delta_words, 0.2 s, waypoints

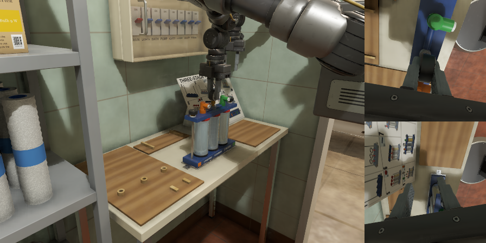R 220 168 1197, 0 100 0, 92 0 -39, 41. L 122 243 966, 0 100 0, 75 0 -66, 19. Base. Camera 481, 0 34 94, 100 -1 0

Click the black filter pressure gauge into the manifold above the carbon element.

L down 6 close 10 B500500500
